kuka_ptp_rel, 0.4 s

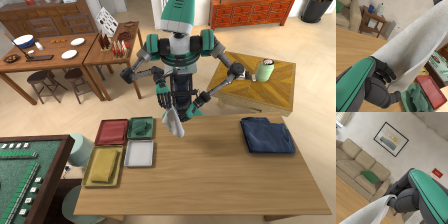R joints 73 40 -52 110 28 -64 48, 613 -78 408, 57 15 -81, 78 20 59, 0, tips 15 37 125, 20 51 126, 4 49 127, -12 47 122, -28 49 110. L joints 64 41 -72 97 82 -23 64, 539 -46 227, -15 -90 -41, -99 11 10, 28, tips 15 -25 124, 21 -67 125, 4 -67 125, -12 -67 122, -28 -68 109. Torso joints 290. Base. Camera 1199 -14 1108, -61 -8 -79, -1 100 -9

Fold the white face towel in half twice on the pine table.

L: GRIP(15.1)
L: SET_thumb({thumb_x 0.1, thumb_y -4.5, thumb_z 0.1})
L: SET_index({index_x 0.0, index_y 5.4, index_z 0.0})
L: SET_middle({middle_x 0.0, middle_y 4.8, middle_z 0.0})
L: SET_ring({ring_x 0.0, ring_y 6.1, ring_z 0.0})
L: SET_little({little_x -0.1, little_y 6.0, little_z 0.0})
